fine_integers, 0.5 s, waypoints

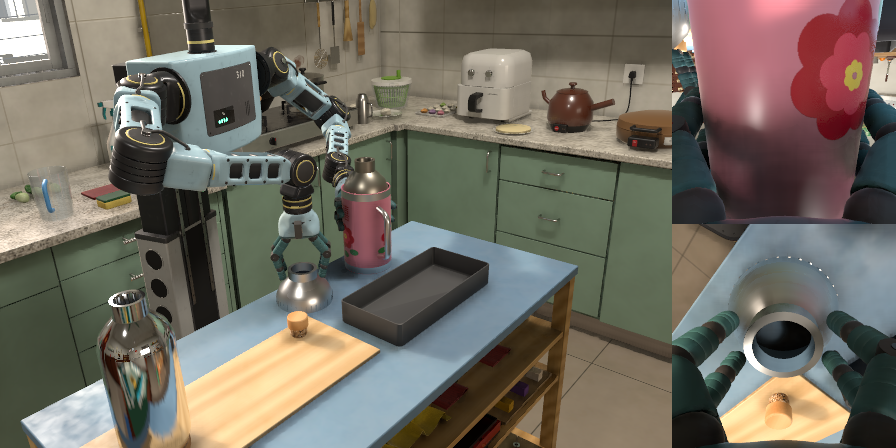R 385 -177 73, 0 0 -100, 88 47 0, 65, tips 19 -41 131, 19 40 131, -19 41 131, -19 -42 131. L 442 31 123, 67 -69 -26, 72 70 0, 106, tips 19 61 131, 19 -62 131, -19 -65 130, -19 63 131. Base. Camera 968 -1138 627, -43 82 -38, 90 44 -5
38470,-17709,7300,-16128,-26935,-19,6549,1936,-4146,13082,1857,4023,13112,-1857,4100,13135,-1857,-4164,13142,44246,3065,12260,7256,17232,-5576,10610,1858,6069,13130,1857,-6161,13135,-1857,-6452,13032,-1857,6252,13066,0,0,0

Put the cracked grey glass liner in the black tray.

39434,-14460,23254,-16218,-26878,-17,8533,1848,-5123,13046,1857,5094,13124,-1857,5100,13135,-1857,-5164,13142,44251,3034,12261,7230,17250,-5627,9137,1857,2981,13428,1857,-2165,13430,-1857,-1827,13326,-1857,2343,13371,1,-1,0
